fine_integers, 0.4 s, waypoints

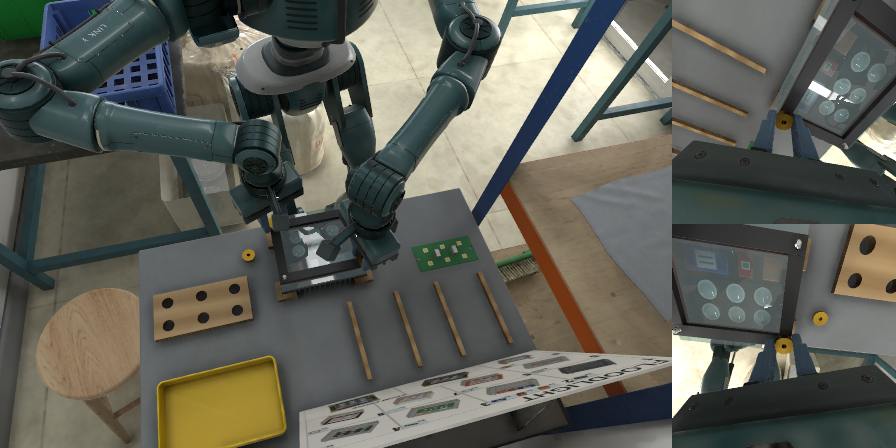R 369 -238 77, 0 0 -100, 14 -99 0, 24. L 504 -123 77, 0 -1 -100, -100 -3 0, 22. Base. Camera 759 -321 738, -44 24 -86, 44 90 3
36858,-23763,7707,-31327,-2136,68,2364,50409,-12285,7697,22504,-21896,97,2215,0,0,0

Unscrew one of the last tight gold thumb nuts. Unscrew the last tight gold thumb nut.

36850,-23775,7713,-27374,-15353,13,10,50392,-12271,7702,29924,-9457,-33,6,-20,-12,-4
